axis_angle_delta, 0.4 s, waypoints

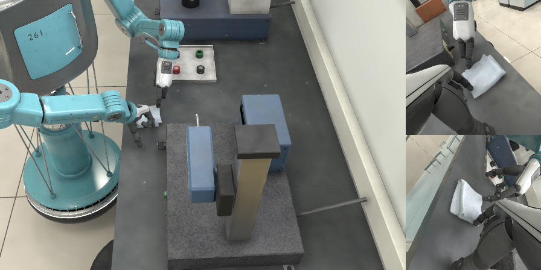R 471 60 16, 29 6 -96, -34 94 -4, 53, tips 15 0 124, 15 93 125, 6 44 74. L 380 198 31, -25 -10 -96, -76 63 13, 53, tips 15 0 124, 15 -93 125, 6 -43 74. Camera 1160 -496 1035, -41 50 -76, 75 66 3

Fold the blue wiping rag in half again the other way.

right position: 0.0 0.0 -0.1; rotation: -0.94 -0.34 -0.01 0.1; thumb: 0.0 0.0 0.0; index: 0.1 0.0 0.0; middle: 0.0 0.0 0.0
left position: 1.5 -1.2 -0.8; rotation: -0.65 -0.75 0.10 0.1; gripper: 5.2; thumb: 0.0 0.0 0.0; index: 0.0 0.0 0.0; middle: 0.0 0.0 -0.1
